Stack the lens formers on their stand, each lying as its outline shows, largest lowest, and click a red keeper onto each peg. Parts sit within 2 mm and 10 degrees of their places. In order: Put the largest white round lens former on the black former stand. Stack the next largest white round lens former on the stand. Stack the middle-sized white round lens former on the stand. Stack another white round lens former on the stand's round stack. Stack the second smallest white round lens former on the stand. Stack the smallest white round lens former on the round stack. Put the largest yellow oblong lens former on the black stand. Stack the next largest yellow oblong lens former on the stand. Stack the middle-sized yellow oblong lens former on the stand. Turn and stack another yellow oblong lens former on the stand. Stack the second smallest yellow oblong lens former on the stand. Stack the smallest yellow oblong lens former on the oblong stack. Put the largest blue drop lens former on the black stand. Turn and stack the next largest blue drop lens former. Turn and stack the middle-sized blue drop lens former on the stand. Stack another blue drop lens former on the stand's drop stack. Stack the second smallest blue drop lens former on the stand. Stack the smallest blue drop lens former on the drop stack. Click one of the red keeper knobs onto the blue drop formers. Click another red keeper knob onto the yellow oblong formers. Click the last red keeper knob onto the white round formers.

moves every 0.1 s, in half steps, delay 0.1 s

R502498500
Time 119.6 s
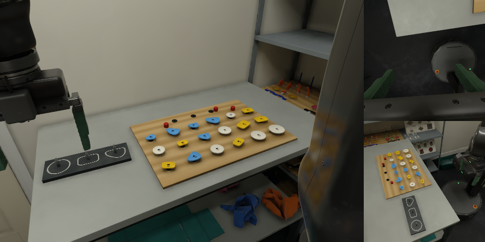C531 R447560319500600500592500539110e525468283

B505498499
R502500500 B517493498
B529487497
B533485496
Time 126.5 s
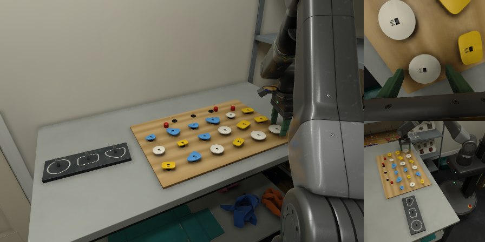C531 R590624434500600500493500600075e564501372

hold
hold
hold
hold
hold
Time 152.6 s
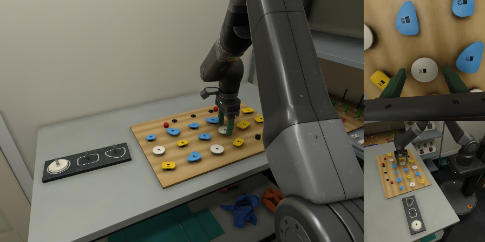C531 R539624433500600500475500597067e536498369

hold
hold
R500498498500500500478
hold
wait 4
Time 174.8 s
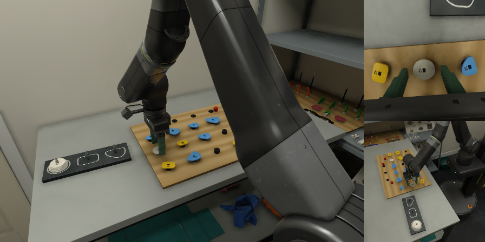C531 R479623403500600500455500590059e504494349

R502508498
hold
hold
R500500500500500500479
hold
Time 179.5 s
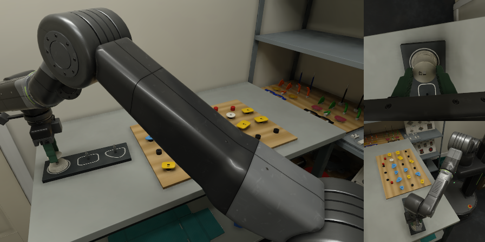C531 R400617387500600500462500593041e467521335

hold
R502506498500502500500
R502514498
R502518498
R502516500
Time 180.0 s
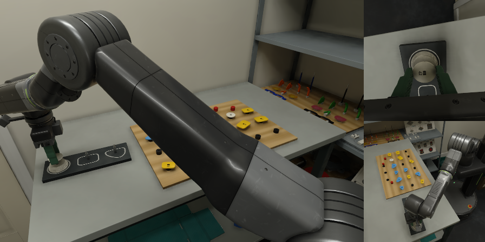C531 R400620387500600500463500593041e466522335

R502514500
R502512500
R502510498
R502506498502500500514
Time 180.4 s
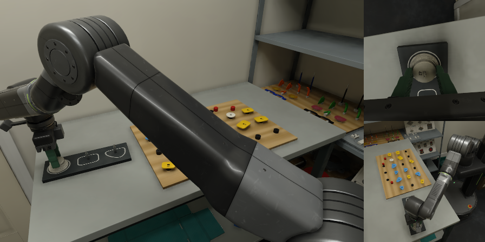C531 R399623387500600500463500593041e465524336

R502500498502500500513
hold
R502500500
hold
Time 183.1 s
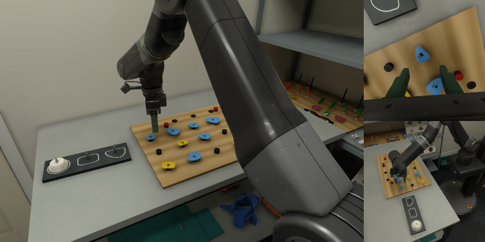C531 R480614427499600500488500599054e508500359

R595500547500512498500
R597498548500510500500
R597500548500510500500
R597500548502510500500
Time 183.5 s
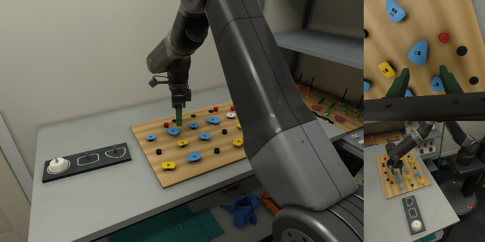C531 R501614438499600500497500600054e519501366

R595500547502508498500
R595500547500508498500
R596500545500508500500
R598500546500508500500
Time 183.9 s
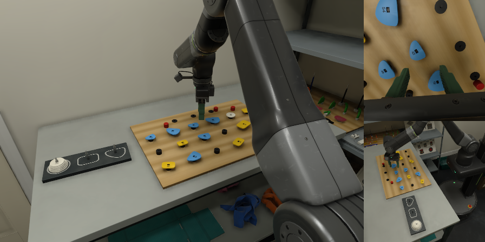C531 R520615447500600500503500600054e527503371

R596504545500508500500
R588508545
R580512541502504498500
R560512529
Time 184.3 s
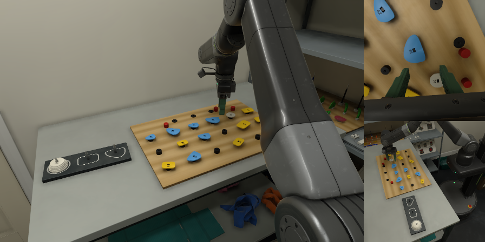C531 R543616459499600500508500600054e540511380

R539508516
R518504507
R504500500
hold
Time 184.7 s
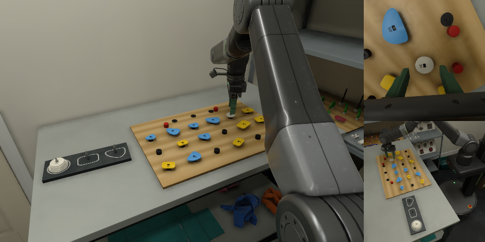C531 R551618462500600500509500600054e542513382

R498496498500500500500
hold
hold
R500498498
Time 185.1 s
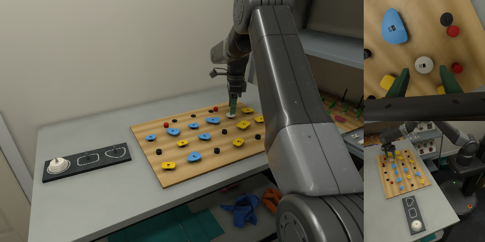C531 R551618462500600500509500600054e542513382

hold
R498498498
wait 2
R498498496
hold
R498498498
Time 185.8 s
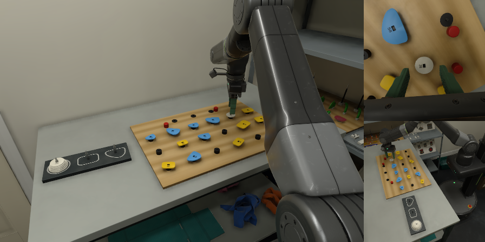C531 R551618462500600500509500600054e542513382

R498506498500498500500
R498518498500496500500
R500522498500494500500
R500520498
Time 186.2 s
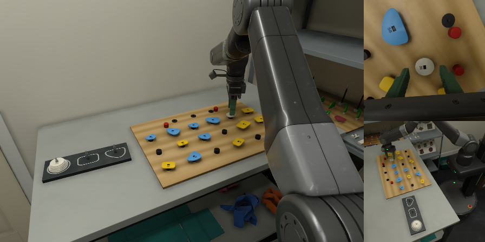C531 R550621462500600500507500600054e542515383

R498516496
R498510498
R498504498
hold
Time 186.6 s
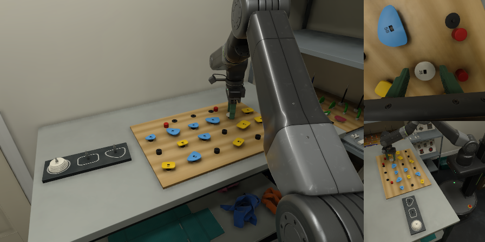C531 R550624462500600500506500600054e542516384

R500498498
R500498498502500500480
hold
R500498498500500500500
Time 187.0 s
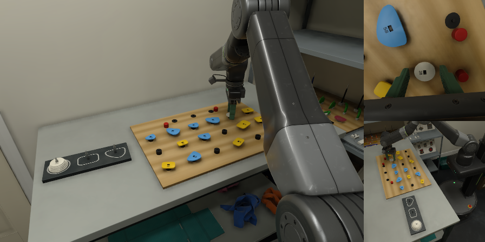C531 R550625462500600501506499600054e542516384

hold
R500496498
R498488498
R498476498500500500496
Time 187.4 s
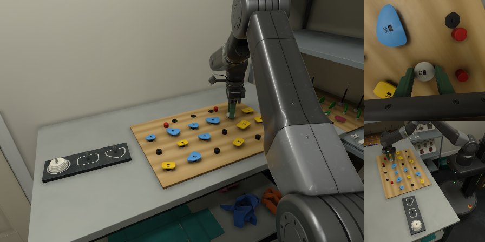C531 R550624462500600500506500600037e542516384

R494462496
R490454493
R483464489
R479480487
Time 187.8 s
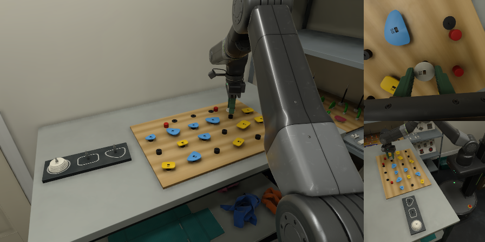C531 R549617462500600500506500600037e542512381

R485494489
hold
hold
hold
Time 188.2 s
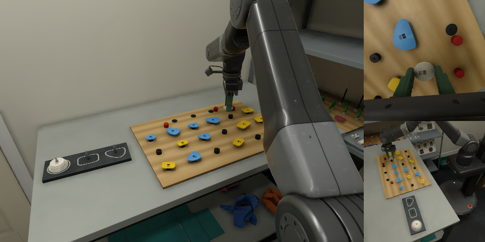C531 R546615460500600500506500600037e540510379

R481494489
R457490478500498500500
R434488464500496500500
R418490455500494500500
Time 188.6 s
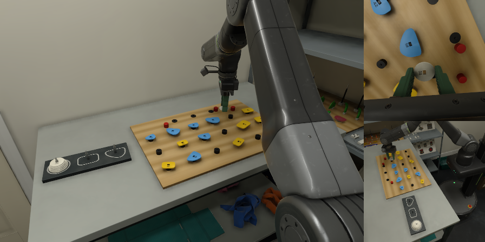C531 R538614456500600500505500600037e536507376

R407494451500492500500
R403498448500492500500
R403498448500492500500
R405498449500490500500
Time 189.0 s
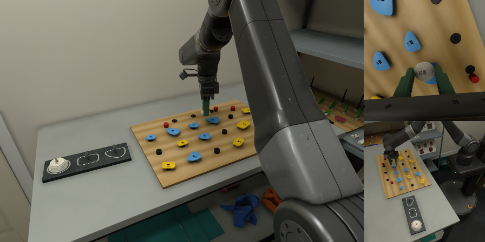C531 R519613447500600500499500600037e528503371

R405498449500490500500
R403498450500490502500
R403498450500490502500
R405498449498490500500
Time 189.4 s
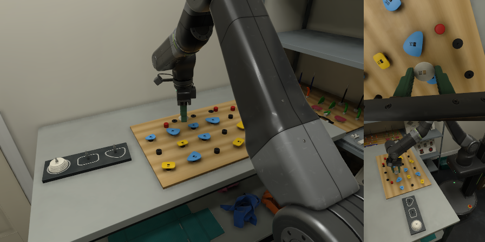C531 R495613435500600501491499600037e514499362

R405498449500488500500
R405498449500488502500
R405498449500490502500
R405500451500490500500
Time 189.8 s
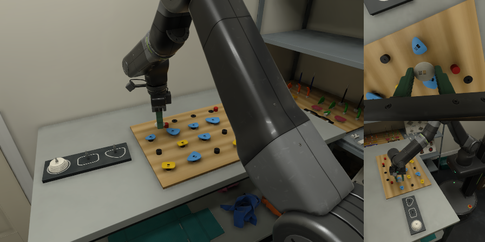C531 R473613424500600500482500598037e504499355

R405500451500488500500
R405498449500488502500
R405498449500490502500
R405498451500490500500
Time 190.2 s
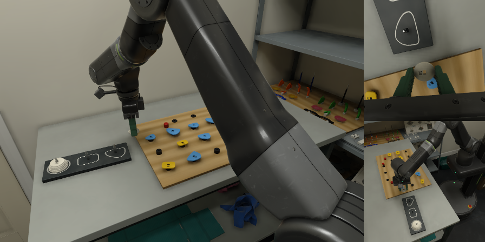C531 R454613414500600501475499597037e496501350

R405500451498490500500
R405498451498490502500
R407498451500492502500
R407498449500492502500
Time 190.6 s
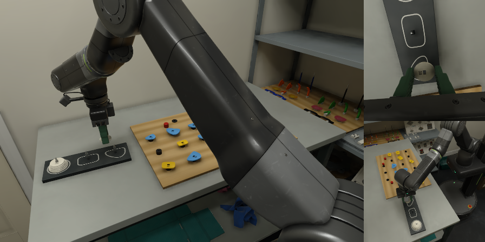C531 R430613403500600500467500594037e483507343

R407498449500492500500
R407498451500494500500
R410504453500496502500
R420508459
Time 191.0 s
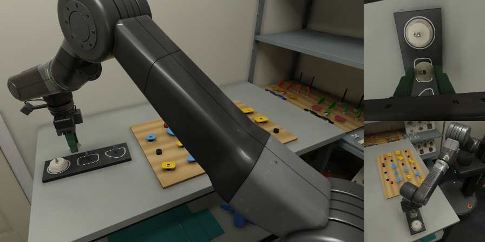C531 R408614392501600500463500593037e472515337

R444512469
R467514480
R486510491
hold
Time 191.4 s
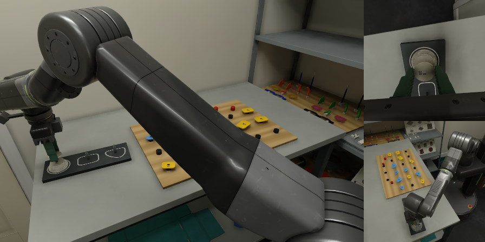C531 R399617387500600500463500593037e467521335

hold
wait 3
R504498500
hold
hold
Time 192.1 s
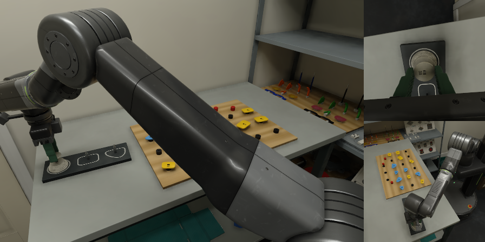C531 R399617387500600500463500593037e467521335

hold
R504506498
R504516498
R502520500
R502516500
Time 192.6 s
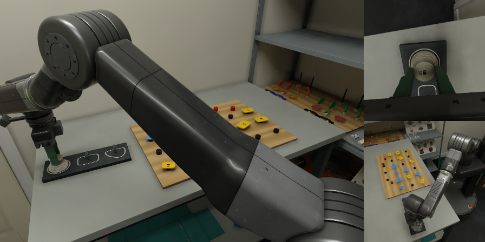C531 R400620387500600500463500593037e466522336

R502512500
R502506498500500500514
R502504498500500500513
hold
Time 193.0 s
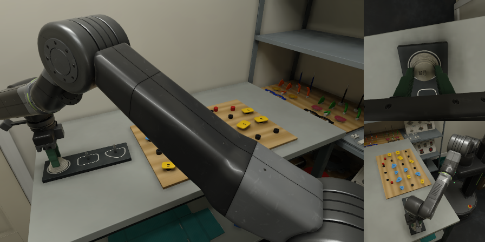C531 R400622387500600500463500593037e466523336

hold
hold
hold
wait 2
R508476502
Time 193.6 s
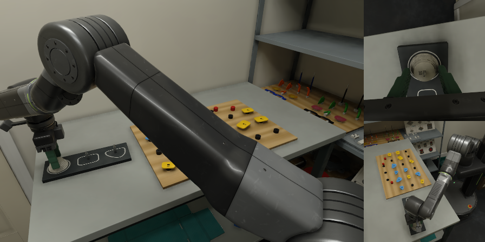C531 R400622387500600500463500593050e466523336

R518458505502498500500
R547456515502496500500
R577468526500496500505
R594480533498496500500
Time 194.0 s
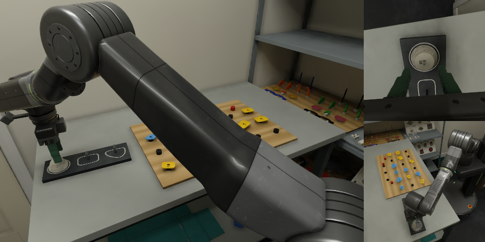C531 R407615390500600501461499592050e472514337

R600494534500494500500
R602500534500494500500
R604498536500492500500
R604498536500492498500
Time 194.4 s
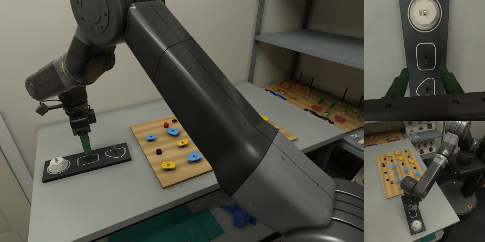C531 R429614397499600500457500590055e484504341

R602498536500492498500
R602500536500492500500
R604500536500492500500
R604498536502492500500
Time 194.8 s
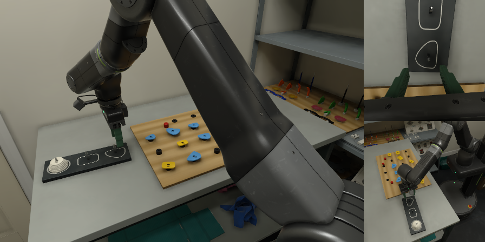C531 R451614405500600500451500587055e495498346

R602498534502490500500
R602498534500490498500
R602500536500492498500
R602500536500492500500
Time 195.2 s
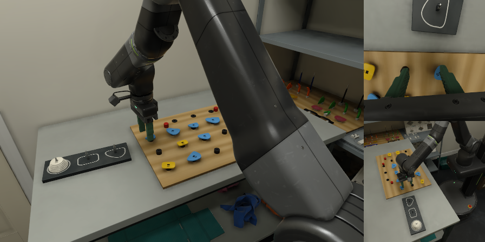C531 R474614413500600500445500583055e506494351

R602500534500490500500
R602498536500490500500
R602498536500492498500
R602500536502492498500
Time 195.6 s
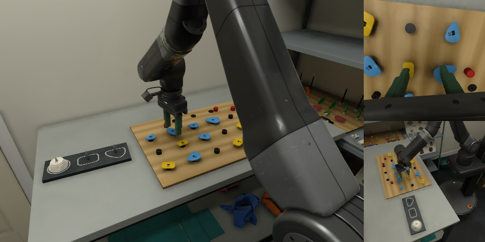C531 R497614421499600500439500579055e517493356

R602500536502492500500
R602498534500492500500
R602500534500492498500
R600500536500492498500
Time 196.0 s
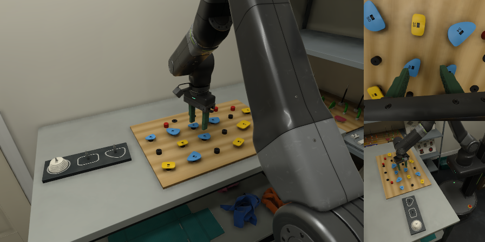C531 R519615429499600500434500575055e528494361

R600500536500492500500
R602502534500494500500
R600504534500496498500
R594508533502496498500
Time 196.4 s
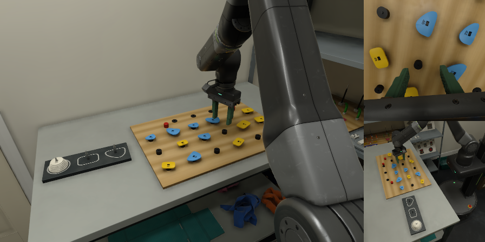C531 R539615436499600500431500572055e537496366

R585512529502496500500
R563512520
R541508512
R520504505
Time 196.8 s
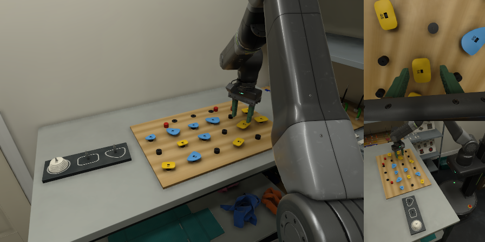C531 R558618442499600500429499570055e546500371

hold
hold
hold
hold
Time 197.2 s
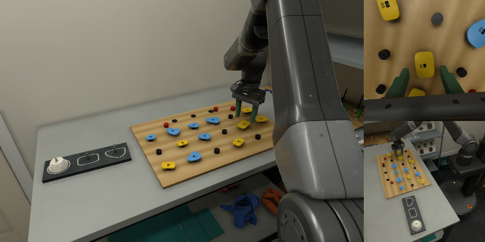C531 R560618443500600500429499570055e547501372

hold
R496498498
hold
hold
hold
